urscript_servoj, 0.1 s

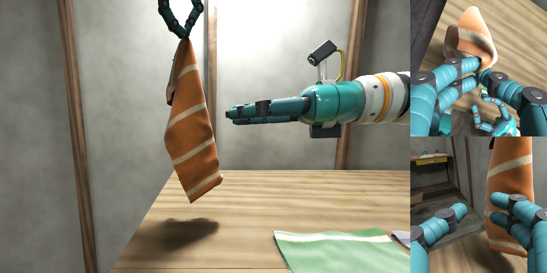R joints 62 79 -61 127 38 4 135, 443 -60 1121, 42 90 -9, 91 -42 1, 25, tips 0 -22 146, 12 20 146, -12 20 146. L joints 122 37 -59 58 -89 105 -16, 544 49 1322, 36 -9 -93, 36 -91 23, 0, tips 0 6 143, 12 -7 145, -12 -6 145. Torso joints 487. Base. Head 0 6. Camera 200 0 1108, 99 0 -11, 0 -100 0
servoj([1.0816, 1.3760, -1.0644, 2.2209, 0.6647, 0.0625, 2.3603]) # right
rq_move(205) # right
set_thumb([0.000, -0.022, 0.146]) # right
set_index([0.012, 0.020, 0.146]) # right
set_middle([-0.012, 0.020, 0.146]) # right
servoj([2.1358, 0.6413, -1.0306, 1.0050, -1.5592, 1.8359, -0.2799]) # left
rq_move(255) # left
set_thumb([0.000, 0.006, 0.143]) # left
set_index([0.012, -0.007, 0.145]) # left
set_middle([-0.012, -0.006, 0.145]) # left
set_torso([0.487])
set_base([0.000, 0.000, 0.0000])
set_head([-0.0015, 0.1062])

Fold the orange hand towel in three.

servoj([0.8672, 1.3390, -0.9014, 2.2380, 0.6445, 0.0873, 2.2843]) # right
set_thumb([0.000, -0.021, 0.145]) # right
set_middle([-0.012, 0.021, 0.146]) # right
servoj([2.1737, 0.6587, -1.0446, 1.0109, -1.5348, 1.8322, -0.3477]) # left
set_thumb([0.000, -0.005, 0.137]) # left
set_index([0.012, 0.003, 0.141]) # left
set_middle([-0.012, 0.003, 0.141]) # left
set_head([-0.0015, 0.1082])
